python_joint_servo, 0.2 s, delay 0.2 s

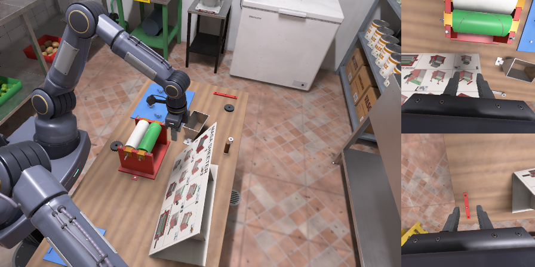R joints -21 57 -58 61 27 74 -26, 601 -294 183, 0 0 -100, -3 100 0, 36. L joints -9 28 -13 89 -16 64 7, 500 260 214, 0 0 -100, -4 100 0, 36. Torso joints 543. Base. Camera 708 -362 933, -13 67 -73, 96 27 8
right.servo_j([-0.360, 0.994, -1.016, 1.068, 0.480, 1.289, -0.449])
right.gripper.move(0.036)
left.servo_j([-0.152, 0.487, -0.220, 1.545, -0.278, 1.114, 0.124])
left.gripper.move(0.036)
torso.move(0.543)
base.move(0.000, 0.000, 0.000)

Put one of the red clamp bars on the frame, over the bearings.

right.servo_j([-0.293, 1.069, -0.975, 0.994, 0.499, 1.267, -0.445])
